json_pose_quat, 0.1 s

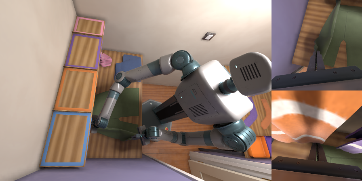R 749 -265 65, 51 -27 -82, -50 -87 -2, 5. L 456 12 114, 37 -8 -93, -23 -97 0, 4. Base. Camera 610 -74 1202, -32 -21 -92, -85 50 17
{"right": {"position": [0.749, -0.265, 0.065], "rotation": [0.066, 0.921, -0.250, 0.292], "gripper": 0.005}, "left": {"position": [0.456, 0.012, 0.114], "rotation": [0.020, 0.975, -0.113, 0.190], "gripper": 0.004}, "base": [0.000, 0.000, 0.000]}

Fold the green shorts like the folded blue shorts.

{"right": {"position": [0.743, -0.278, 0.068], "rotation": [0.067, 0.921, -0.250, 0.292], "gripper": 0.000}, "left": {"position": [0.441, -0.014, 0.125], "rotation": [0.028, 0.970, -0.151, 0.188], "gripper": 0.001}}
